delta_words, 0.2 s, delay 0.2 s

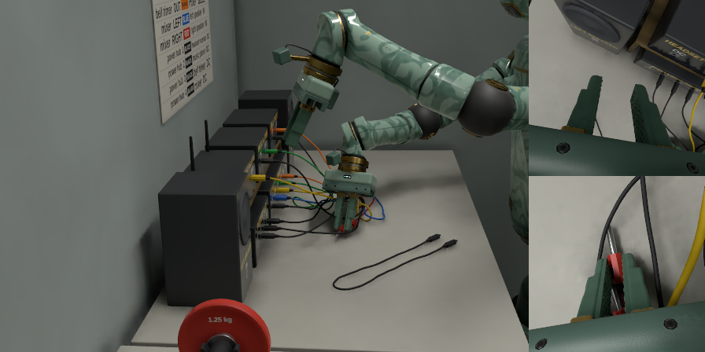R 151 599 1531, -22 87 -45, -90 0 44, 13. L 36 338 1315, -43 90 -5, -10 0 99, 30. Base. Camera 622, -1 30 95, 100 4 0

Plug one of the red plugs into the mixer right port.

R right 17 up 67 away 30 cw 5 close 13 L right 0
